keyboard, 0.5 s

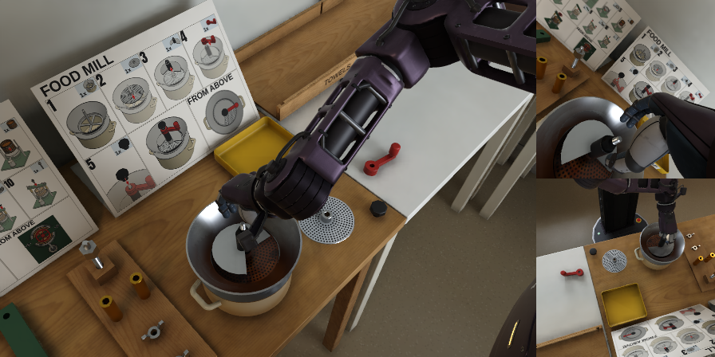R -43 606 380, 0 100 0, -69 -1 72, 46, tips 13 10 105, 20 68 106, 6 68 105, -8 34 55, -18 32 50. Base. Camera 804, 0 79 61, 100 0 0

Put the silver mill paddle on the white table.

> f26 l1 x13 thumb 0 3 0 index -1 -3 -1 middle -1 -2 0 ring 0 0 1 little 0 0 1
